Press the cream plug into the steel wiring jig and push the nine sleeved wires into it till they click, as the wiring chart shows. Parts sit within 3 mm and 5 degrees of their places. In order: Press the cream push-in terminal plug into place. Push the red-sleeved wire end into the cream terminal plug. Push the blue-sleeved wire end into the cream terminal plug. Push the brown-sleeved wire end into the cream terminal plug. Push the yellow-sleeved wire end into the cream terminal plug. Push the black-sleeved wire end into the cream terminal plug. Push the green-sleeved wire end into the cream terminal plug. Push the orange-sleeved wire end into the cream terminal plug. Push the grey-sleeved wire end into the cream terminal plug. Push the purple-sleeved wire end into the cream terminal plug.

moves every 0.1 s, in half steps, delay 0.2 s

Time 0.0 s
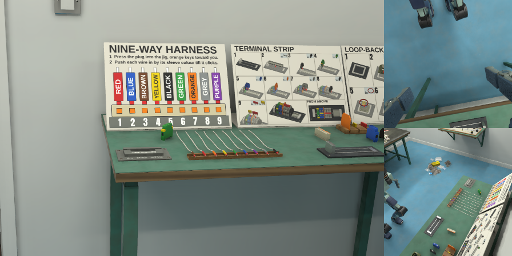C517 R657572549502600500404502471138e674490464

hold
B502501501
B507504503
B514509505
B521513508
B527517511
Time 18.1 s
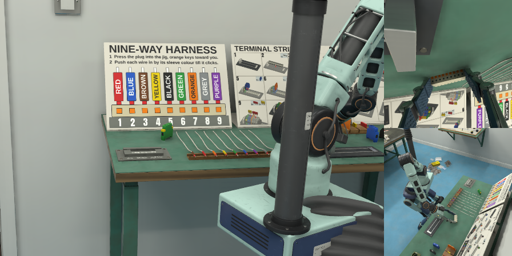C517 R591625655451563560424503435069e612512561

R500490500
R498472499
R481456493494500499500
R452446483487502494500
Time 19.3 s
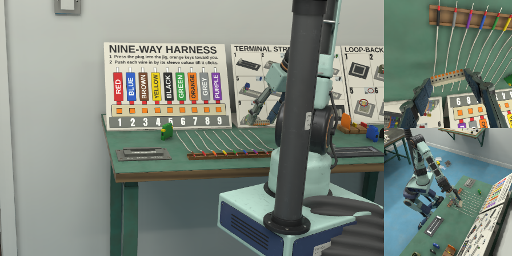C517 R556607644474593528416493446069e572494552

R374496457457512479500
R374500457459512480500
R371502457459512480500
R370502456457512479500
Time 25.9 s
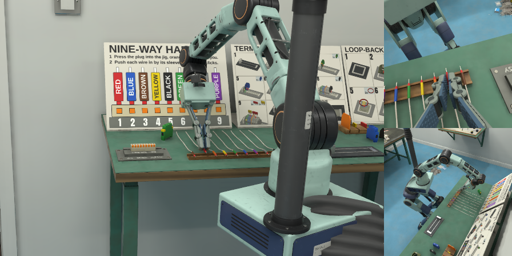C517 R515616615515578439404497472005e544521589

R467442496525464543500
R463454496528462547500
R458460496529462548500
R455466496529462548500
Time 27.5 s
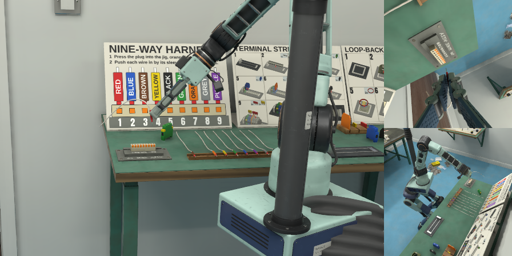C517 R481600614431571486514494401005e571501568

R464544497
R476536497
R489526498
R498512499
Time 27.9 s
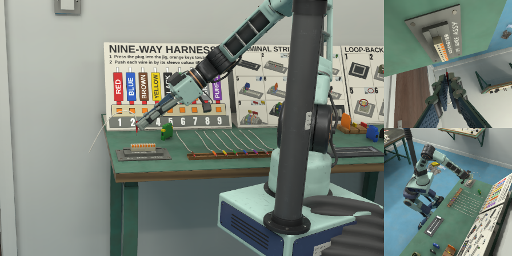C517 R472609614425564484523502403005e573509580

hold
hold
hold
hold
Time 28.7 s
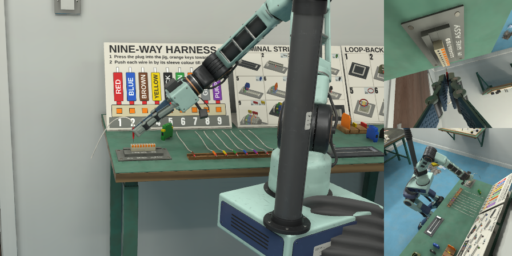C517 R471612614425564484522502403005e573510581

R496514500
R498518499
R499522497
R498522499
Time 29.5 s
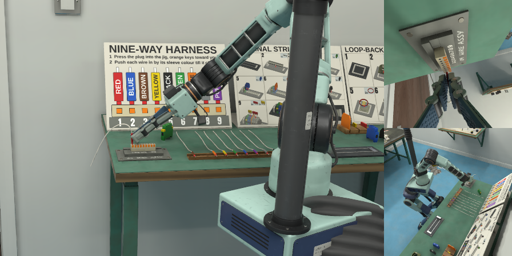C517 R470616614424563484522502403005e574513585

hold
hold
hold
hold
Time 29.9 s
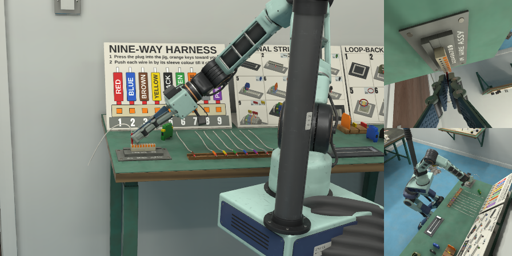C517 R470616614424563484522502403005e574514585

hold
R499502502500500500500
hold
hold
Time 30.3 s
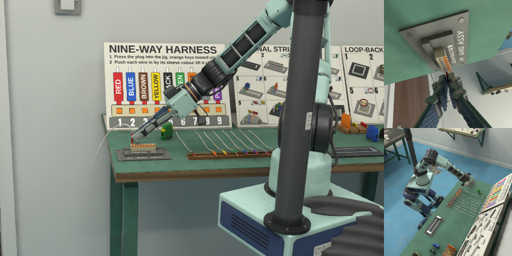C517 R470616614424563484522502403005e574514585

hold
R500500500500500500500
hold
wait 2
R500500500500500500514
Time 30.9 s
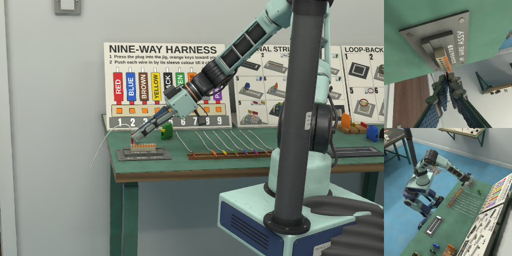C517 R470616614424563484523502403005e574514585

R500500500500500500509
hold
hold
hold
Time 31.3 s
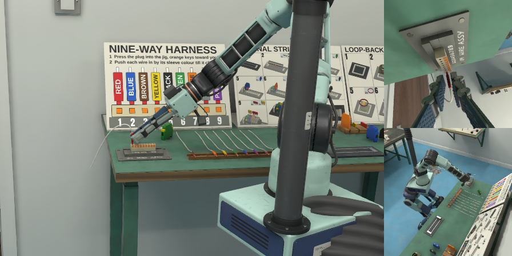C517 R470616614424563484523502403015e574514585

R510498503499500497500
R525492506500502496500
R547486507494510487500
R569482506484522472500
R580482504475534459500
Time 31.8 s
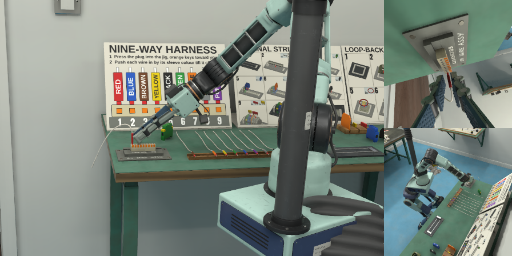C517 R474615615426565485521501402015e574510581

R579484501471540452505
R580486504468542448500
R579486505467542447500
R582490507467540447500
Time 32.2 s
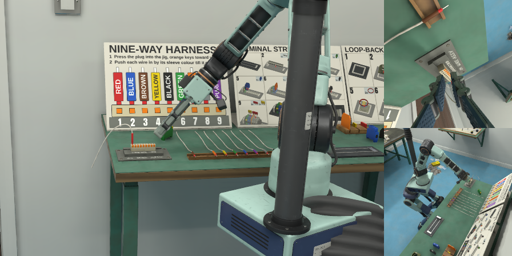C517 R491611615444582488493480402019e565499565

R585494509468540445500
R587498511469542446500
R587500511469542446500
R584502511467542447500
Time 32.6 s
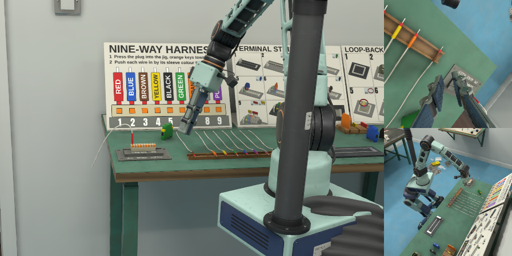C517 R508609616473594479454468417020e560499564

R581508514467542447500
R578514514468542445500
R574518512469542446500
R572524513471538452500
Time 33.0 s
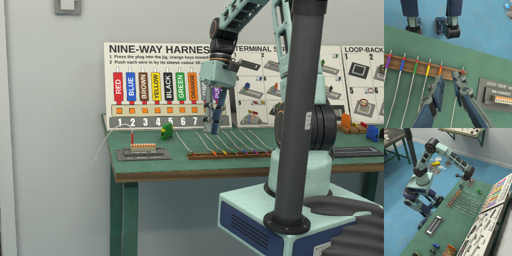C517 R526609619499592460420475445020e554507576

R572530516473536456500
R563536512480524467500
R548544506491512483500
R527540502
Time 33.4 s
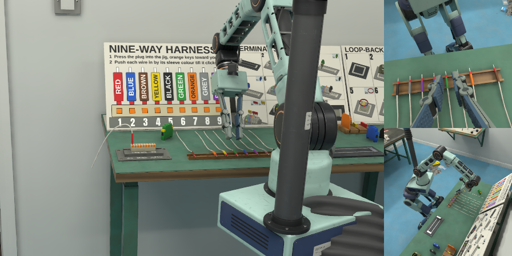C517 R543616622515577438403498474020e551520590

R512532500500500500500
R502520501
hold
hold
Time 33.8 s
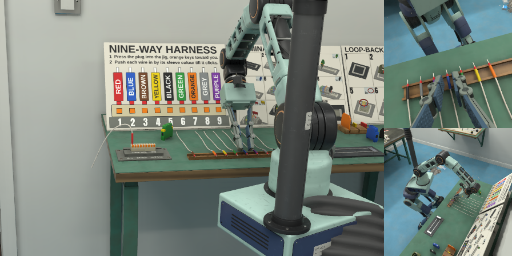C517 R547622622515576437403500476020e552523593

R500500500500498500480
hold
hold
hold
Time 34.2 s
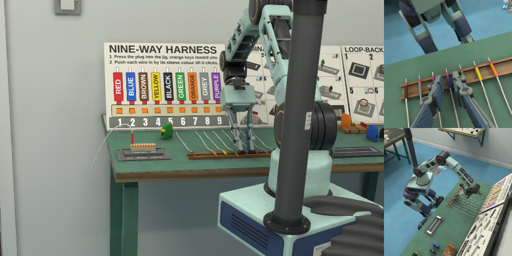C517 R547623622516576437403500475012e552523593

hold
R498490499
R497474501
R487452499505494508500
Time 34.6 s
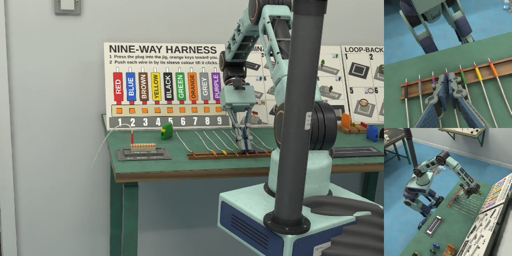C517 R547622622516576437403500475005e552523593

R472430497512484519500
R457426493521474531500
R447434491525466543500
R438446491527462549500
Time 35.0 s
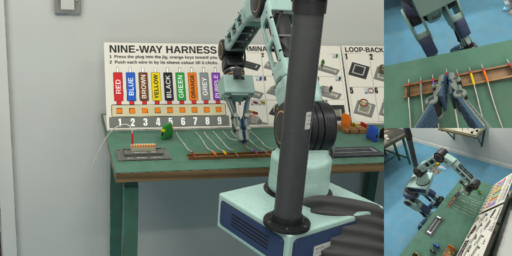C517 R543611622513582444406493467005e553512583

R433456490529460548500
R426466488529460548500
R421472487528460550500
R419478491528462550500
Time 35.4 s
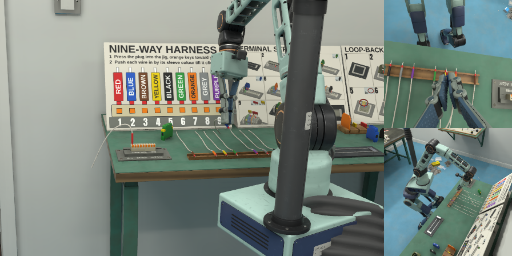C517 R527599619493594467430472434005e558500566

R421484492528462550500
R420492489530460551500
R418498488530460551500
R420502489530462551500
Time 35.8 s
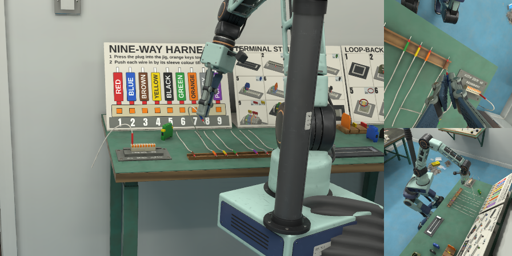C517 R511596618470593480460469414005e562495556

R424508491530460551500
R429516494530460551500
R429524497528462550500
R428532499524468542500
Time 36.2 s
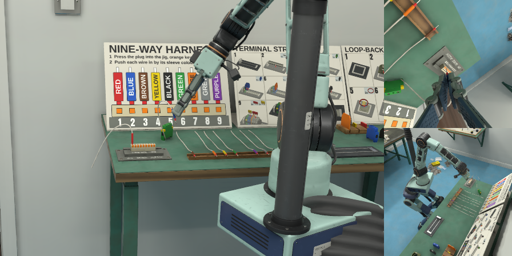C517 R494597616442581487498483401005e565496558

R428540496517478529500
R437542497509488517500
R452542499503496507500
R469538500
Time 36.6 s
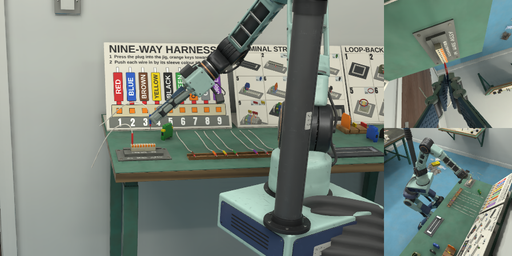C517 R479605615426565484521501402005e567503572

R483530497
R495518497
hold
hold
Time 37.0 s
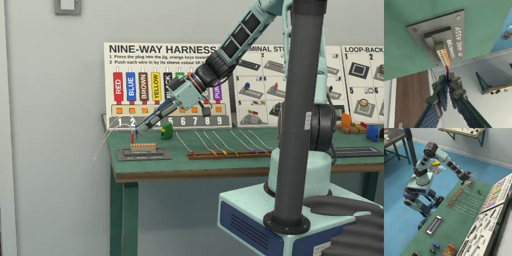C517 R473612615425564484522502403005e566507577

hold
hold
hold
hold
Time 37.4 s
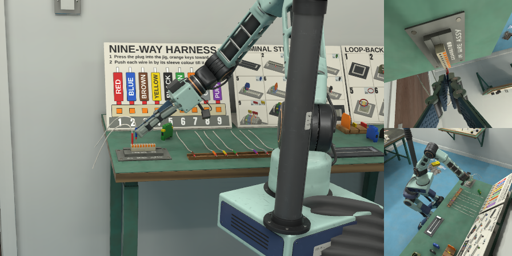C517 R473612615425564484522502402005e566507577

R497502501
R495506501
R496512500
R498518499
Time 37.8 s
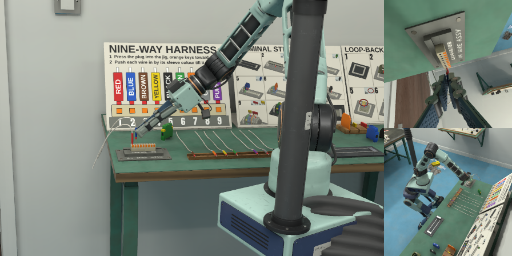C517 R473612615425564484522502402005e566507578

R498520499
R498522499
R500518500
hold
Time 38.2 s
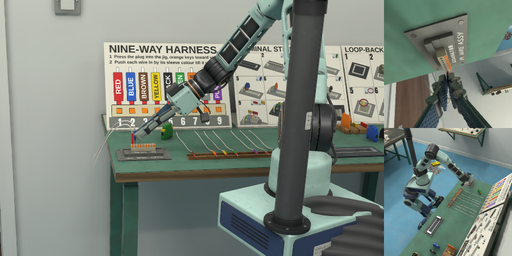C517 R472616614425564484522502403005e566509580

R500508500501500498500
hold
hold
hold
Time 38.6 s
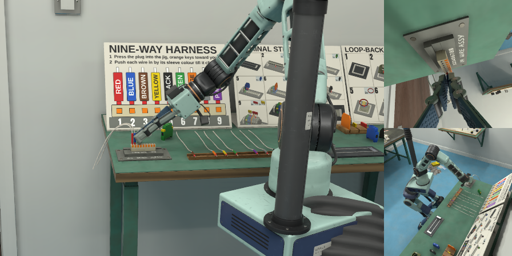C517 R472616614424563484522502403005e566510581

hold
hold
hold
hold
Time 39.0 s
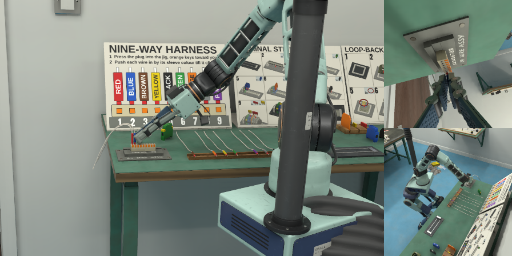C517 R472616614424563484522502403005e566510581

R499502502500500500500
hold
hold
hold
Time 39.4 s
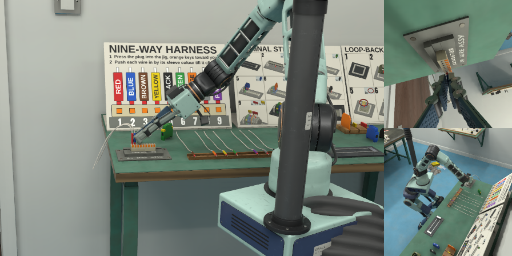C517 R472616614424563484522502403005e566510581

R500500500
hold
hold
hold
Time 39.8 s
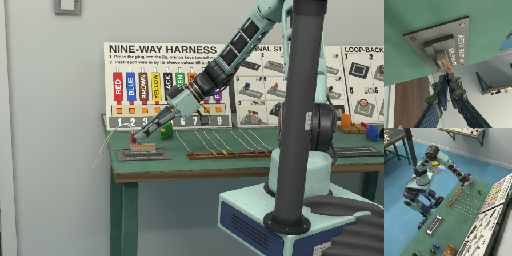C517 R472616614424563484522502403005e566509581

hold
R500500500500500500514
R500500500500500500509
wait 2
R508496502
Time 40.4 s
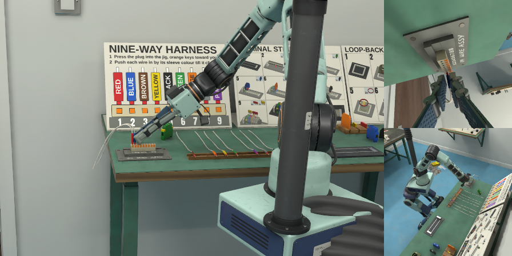C517 R472616614424563484522502403015e566509581

R521490503499502497500
R535482505492510486500
R544478501481524470500
R546480497475534457500
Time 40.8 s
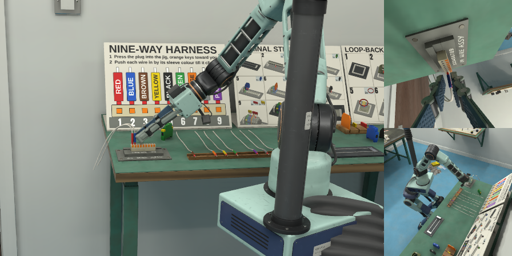C517 R475615615425565485521501402015e566506577

R541484494472538453500
R538486495470540449505
R538488495470540449500
R539492498470540449500
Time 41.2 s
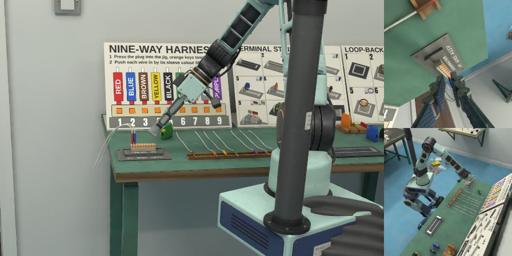C517 R485611614444582487493480402015e558499563

R539496498469540451500
R538500499469540451500
R535502500470540449500
R532504501470540449500
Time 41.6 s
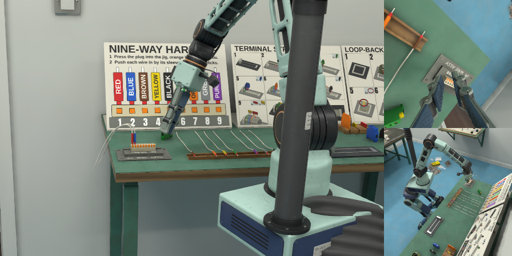C517 R493609613472594479455468416020e550500563

R532506501470540449500
R531508502469540451500
R527512502469540451500
R524520503469540451500
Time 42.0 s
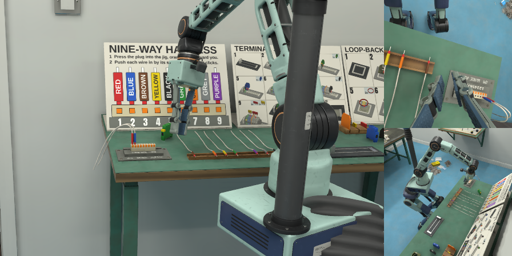C517 R501609613501591460419477446020e541508573

R527530502471538452500
R527540502478528463500
R522548502486516480500
R514544499
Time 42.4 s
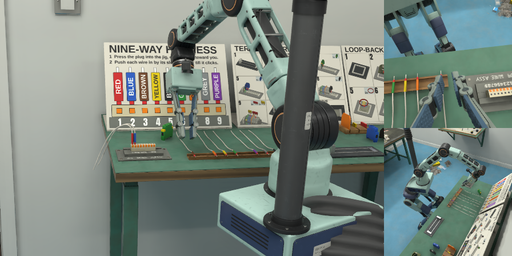C517 R507615614516578439404498473020e532523585

R507534497
R501522498
hold
hold
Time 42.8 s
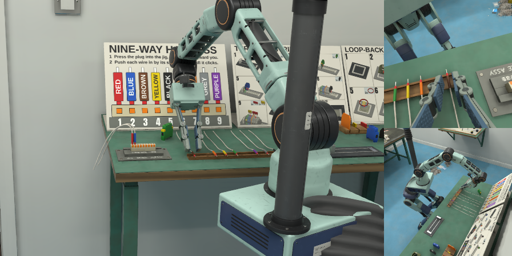C517 R509622614516576437403500475020e531527588

hold
R500500500500500500480
hold
hold
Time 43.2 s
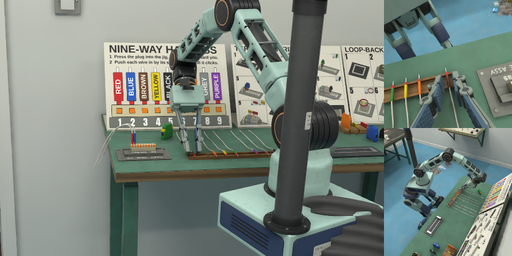C517 R509623614516576437403500475020e531527588

hold
hold
hold
hold
hold
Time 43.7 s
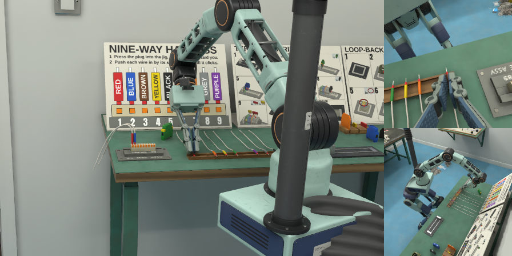C517 R509623614516576437403500475005e531527588

R500492500
R500476500
R495454501506494506500
R486436501511486516500
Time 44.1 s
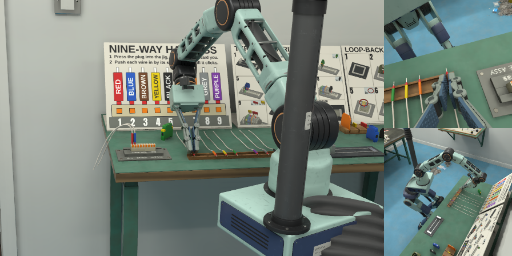C517 R509620614516576437403500475005e532526588

R479430499517476529500
R476438497523468540500
R472448497527462544500
R469454498528460547500
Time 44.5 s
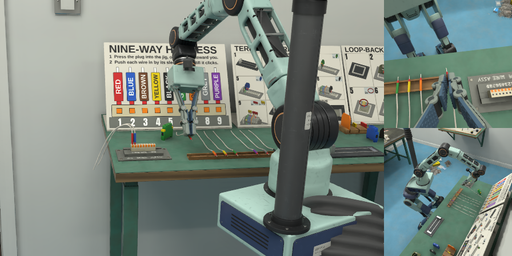C517 R505607614509586450410485459005e537513578

R471462499528462547500
R469468500529462548500
R467476501529462548500
R467482501528462547500
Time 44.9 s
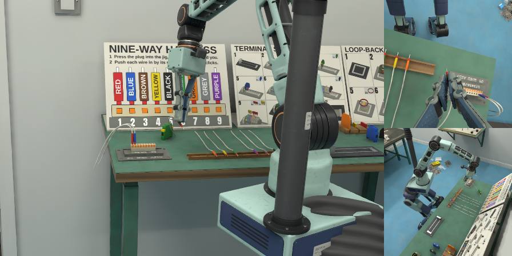C517 R498598614489595470435470430005e548501564

R468488502528462547500
R469492500528462547500
R469500500528462547500
R471504501529462548500
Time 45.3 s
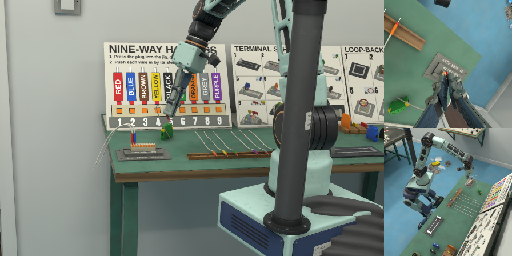C517 R491596614462591483470471409005e555496556

R471510501529460548500
R471516501529460548500
R467526504525464543500
R461536502522470537500
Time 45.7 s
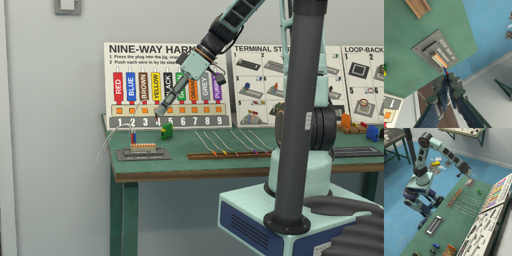C517 R485598614437576487505488401005e560496558

R460544501515480525500
R467548501508490514500
R477542500
R487532499
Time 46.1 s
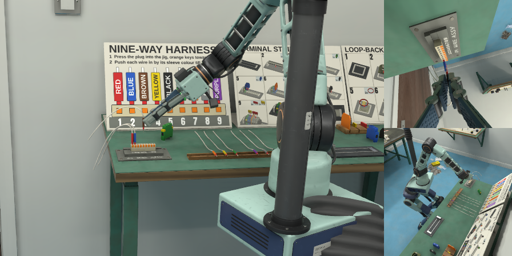C517 R477607615425564484522502403005e562503571

R492518498
hold
R500502500
hold
